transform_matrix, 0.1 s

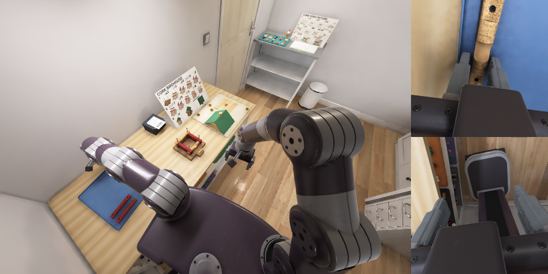R 348 34 251, 0 0 -100, 0 -100 0, 94. L 98 731 31, 0 0 -100, -5 -100 0, 28. Base. Head 26 55. Camera 6 36 889, 52 25 -82, 44 -90 0
right matrix: 1.000 0.000 -0.001 0.348 0.000 -1.000 -0.002 0.034 -0.001 0.002 -1.000 0.251; gripper: 0.094
left matrix: 0.998 -0.055 -0.001 0.098 -0.055 -0.998 -0.003 0.731 -0.001 0.003 -1.000 0.031; gripper: 0.028
base: 0.000 0.000 0.000
head: 0.458 0.954

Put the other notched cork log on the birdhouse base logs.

right matrix: 1.000 0.000 -0.001 0.348 0.000 -1.000 -0.001 0.034 -0.001 0.001 -1.000 0.251
left matrix: 0.999 -0.054 0.000 0.098 -0.054 -0.999 0.000 0.731 0.000 0.000 -1.000 0.020
